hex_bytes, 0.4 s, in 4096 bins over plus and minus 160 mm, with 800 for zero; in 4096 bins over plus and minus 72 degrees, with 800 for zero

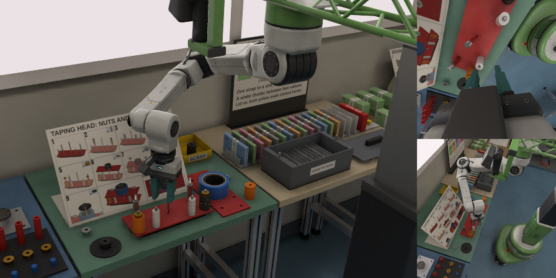R -103 801 1197, -1 100 0, 94 0 -34, 38. Base. Camera 931, 2 46 89, 100 -4 0

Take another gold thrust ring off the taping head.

BF2AB47BD800800800982800800800
